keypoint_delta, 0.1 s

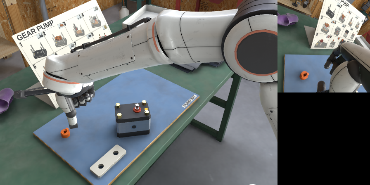R -211 608 610, 1 100 0, -19 0 98, 26, tips 23 34 155, 24 99 156, 9 62 105, -14 57 93, -30 55 85. Base. Camera 708, 0 64 77, 100 0 0

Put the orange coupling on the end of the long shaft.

R470521496498500496495499505t500500500i500500500m500500500r499500499l500500500 B500500500
